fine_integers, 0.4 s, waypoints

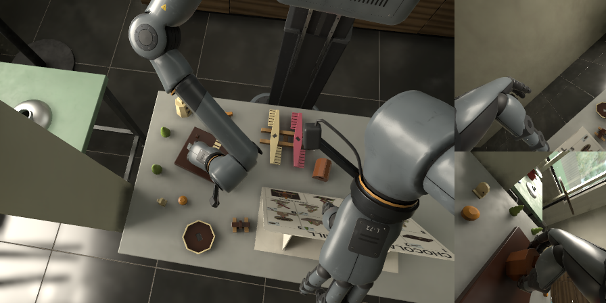R 407 -235 64, -37 8 -93, -22 -98 1, 52, tips 17 11 124, 27 80 125, 6 80 124, -13 42 57. L 612 37 497, 0 0 -100, -100 0 0, 96, tips 17 13 122, 29 -106 123, 6 -107 125, -18 -107 121. Base. Camera 647 -84 957, -29 -10 -95, -27 96 -2
40663,-23547,6375,-30302,3371,5894,5186,1684,1121,12367,2652,7961,12482,560,7952,12431,-1348,4211,5713,61195,3704,49742,-22220,22205,14,9600,1685,1264,12196,2906,-10598,12349,560,-10690,12459,-1799,-10703,12099,0,0,0

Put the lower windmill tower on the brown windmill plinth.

40689,-23603,6174,-30300,3359,5887,3706,1866,3315,12060,2559,6728,12260,560,6877,12205,-1324,4131,5757,61188,3727,49744,-22222,22203,2,9600,1685,1264,12196,2906,-10598,12349,560,-10690,12459,-1799,-10703,12099,-8,0,0
